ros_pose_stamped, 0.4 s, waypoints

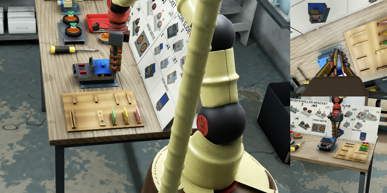R 672 -81 81, 0 0 -100, -80 60 0, 8. Base. Camera -655 734 1113, 65 -48 -60, -53 -84 10
pose: {position: {x: 0.6721, y: -0.0813, z: 0.0815}, orientation: {x: -0.445, y: 0.895, z: 0.001, w: 0.000}}
gripper: {position: 0.0077}
base: {forward: 0.0000, left: 0.0000, turn_left: 0.000}

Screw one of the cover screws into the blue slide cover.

pose: {position: {x: 0.6713, y: -0.0800, z: 0.0824}, orientation: {x: -0.298, y: 0.955, z: -0.002, w: 0.001}}
gripper: {position: 0.0064}
